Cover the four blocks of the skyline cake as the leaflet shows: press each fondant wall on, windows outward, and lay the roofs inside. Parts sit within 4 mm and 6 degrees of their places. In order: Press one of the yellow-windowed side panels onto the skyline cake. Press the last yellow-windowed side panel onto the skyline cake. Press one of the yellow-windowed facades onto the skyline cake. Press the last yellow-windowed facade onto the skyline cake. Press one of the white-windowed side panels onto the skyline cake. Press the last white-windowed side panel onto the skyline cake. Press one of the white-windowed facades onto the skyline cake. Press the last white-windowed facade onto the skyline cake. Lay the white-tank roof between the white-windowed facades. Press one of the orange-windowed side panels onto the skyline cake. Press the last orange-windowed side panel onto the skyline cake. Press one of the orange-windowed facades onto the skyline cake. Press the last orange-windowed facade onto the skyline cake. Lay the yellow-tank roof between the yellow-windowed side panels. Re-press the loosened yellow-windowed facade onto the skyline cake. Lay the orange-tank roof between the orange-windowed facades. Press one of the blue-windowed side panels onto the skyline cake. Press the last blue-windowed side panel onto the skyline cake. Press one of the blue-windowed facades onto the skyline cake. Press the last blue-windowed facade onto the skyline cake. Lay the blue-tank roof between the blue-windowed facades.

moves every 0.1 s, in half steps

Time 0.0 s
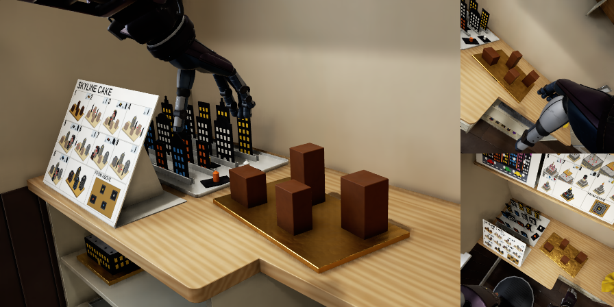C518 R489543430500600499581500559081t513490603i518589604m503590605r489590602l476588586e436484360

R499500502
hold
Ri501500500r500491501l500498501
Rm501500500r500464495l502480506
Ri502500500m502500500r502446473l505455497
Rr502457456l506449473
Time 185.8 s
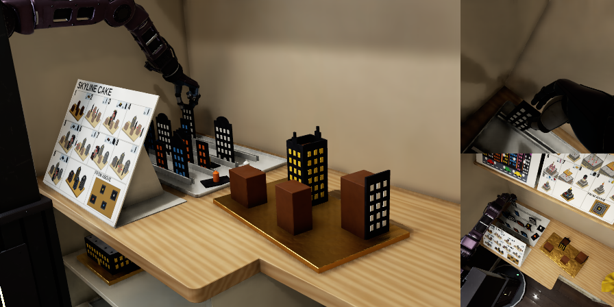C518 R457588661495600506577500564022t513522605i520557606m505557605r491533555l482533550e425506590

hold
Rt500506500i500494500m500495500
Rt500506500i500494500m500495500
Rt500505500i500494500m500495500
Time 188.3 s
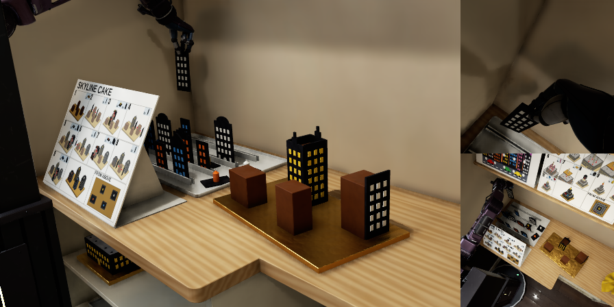C518 R458545659496600507579499562000t512532605i521544606m505547605r492534550l482534545e430479578

R517472462503520497500
R521486455501524496500
R527494441502530494500i498496498
R532498432502536494500
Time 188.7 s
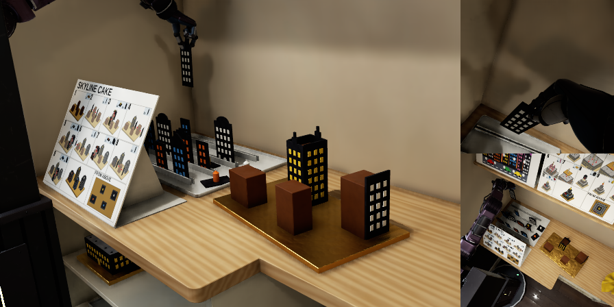C518 R461541653499600508586496551000t513533605i521545606m505547605r492534550l482534545e429473573

R537496424502540494500
R537496421501540493500
R535496419502542491500
R535498419501542490500
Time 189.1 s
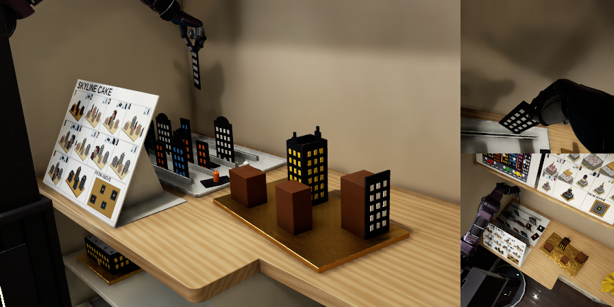C518 R470541637507599510597491523000t513533605i520545606m505547605r492534550l482534545e428466569

R535500422499542492500
R537500424498542493500
R538500422499544492500
R537500421499544492500
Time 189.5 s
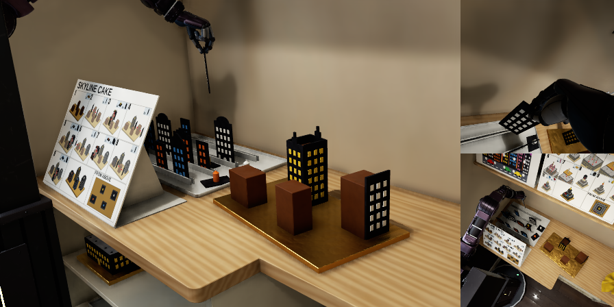C518 R478541622515599507599486495000t513533605i520545606m505547605r492534550l482534545e427463567

R535500419498542490500
R537498421497542492500
R537496424497542492500
R536498428497542492500
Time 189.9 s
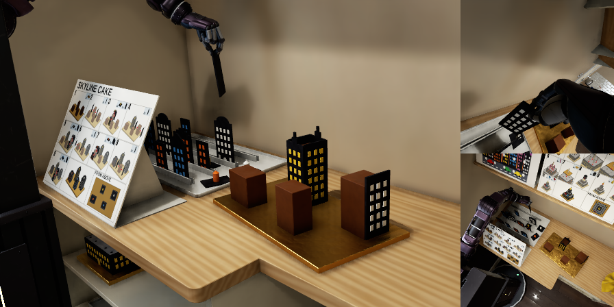C518 R485541609520598502594481471000t513533605i520545606m505547605r492534550l482534545e427462566

R534500429495540493500
R532500432495538493500
R527498441497532495500
R522496453497526495500
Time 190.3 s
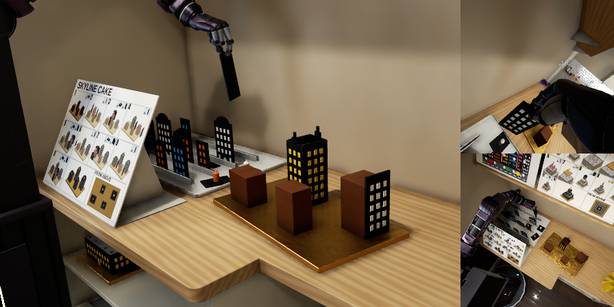C518 R493541595524597494582476449000t513533605i520545606m505547605r492534550l482534545e428464566

R512496474497516497500t501508498m500496498
R502498489
hold
hold
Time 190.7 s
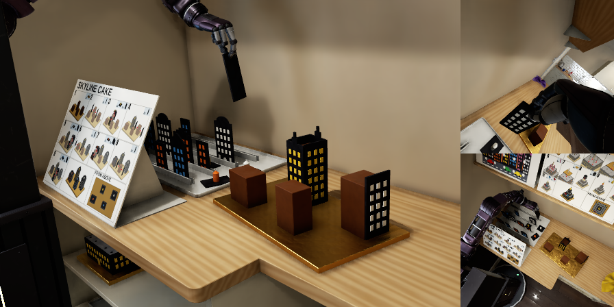C518 R496541590525596490577474441000t513533605i520545606m505546605r492534550l482534545e429465566

hold
B496500495
B485501482
B471503464
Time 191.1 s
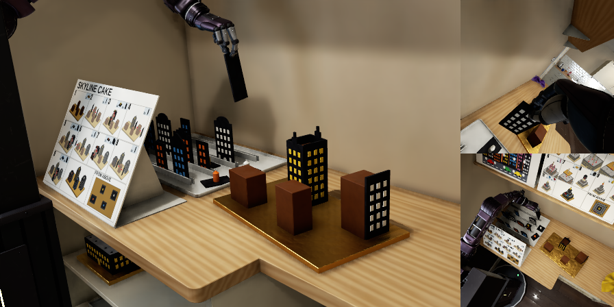C518 R497541589525596490576474441000t513533605i520545606m505546605r492534550l482534545e432465562

B460505451
B456506446
B461505452
B473503466
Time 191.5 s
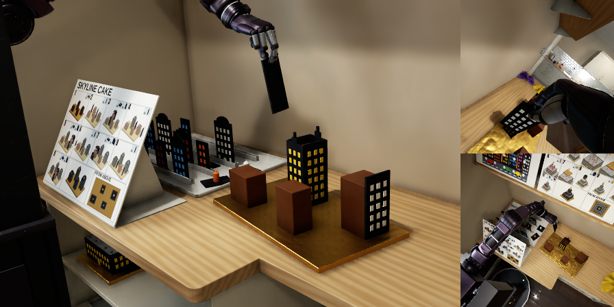C518 R521541548522597487566475429000t513533605i520545606m505546605r492534550l482534545e451465536

B487501483
B490498487
B481493474
B467489456
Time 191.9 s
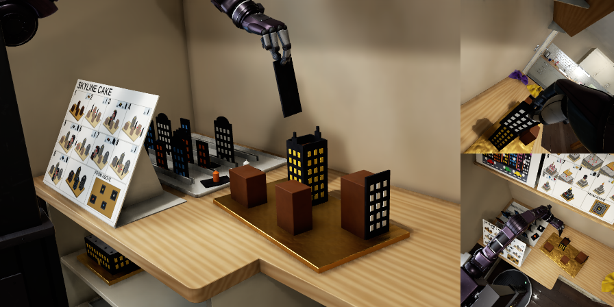C518 R527541537522596484561473426000t513533605i520545606m505546605r492534550l482534545e458465525

B459488446
B459488447
B468490458
B481494475
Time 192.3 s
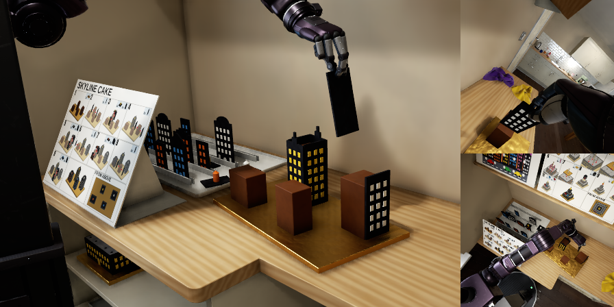C518 R548542500519597483551475418000t513533605i520545606m505546605r492534550l482534545e477465499

hold
hold
hold
hold
